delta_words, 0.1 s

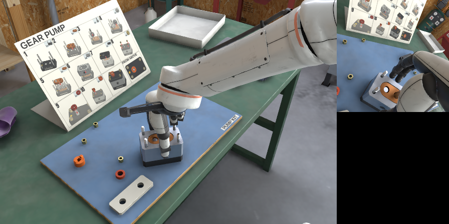R -25 623 634, 1 100 -1, -22 1 98, 86, tips 21 12 177, 34 120 178, 9 120 178, -14 57 93, -30 55 84. Base. Camera 708, 0 64 77, 100 0 0

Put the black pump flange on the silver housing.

R up 24 away 1 tipaway 0 close 1t500501500i500501500m500500500r500500501l500500501
